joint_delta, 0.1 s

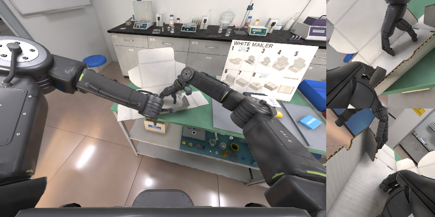R joints 74 21 -75 63 102 -68 -55, 590 -30 815, 1 1 -100, 2 100 1, 65, tips 13 1 105, 17 78 105, 3 79 105, -11 79 102, -23 79 90. L joints 111 21 -120 121 59 -78 122, 467 50 844, 3 1 -100, -97 -24 -3, 81, tips 13 10 103, 18 -91 104, 3 -90 105, -10 -90 102, -24 -88 86. Torso joints 603. Base. Head 0 48. Camera 129 0 1272, 67 0 -74, 0 -100 0

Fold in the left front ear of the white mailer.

R493494495487497501494485t501507501i500500500m499498501r500500500l500501499 L500501500497501502496500t499500499i500502501m500500500r500501500l500500500 T499 B500500500 E499500
